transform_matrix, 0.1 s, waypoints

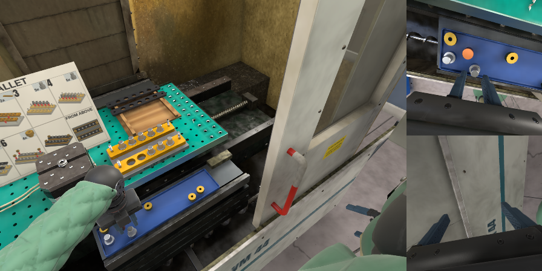R 240 -274 725, 81 8 -58, -57 -10 -81, 110. L 532 431 908, 0 0 -100, 8 -100 0, 32. Base. Camera 135 370 1568, 64 -32 -70, -49 -87 -4
right matrix: 0.123 -0.572 0.811 0.240 -0.992 -0.099 0.081 -0.274 0.034 -0.815 -0.579 0.725; gripper: 0.110
left matrix: 0.996 0.084 0.001 0.532 0.084 -0.996 0.001 0.431 0.001 -0.001 -1.000 0.908; gripper: 0.032
base: 0.000 0.000 0.000

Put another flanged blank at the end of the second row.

right matrix: 0.123 -0.571 0.812 0.240 -0.992 -0.099 0.081 -0.275 0.034 -0.815 -0.578 0.724
left matrix: 0.997 0.080 0.004 0.533 0.080 -0.997 -0.001 0.428 0.004 0.001 -1.000 0.886
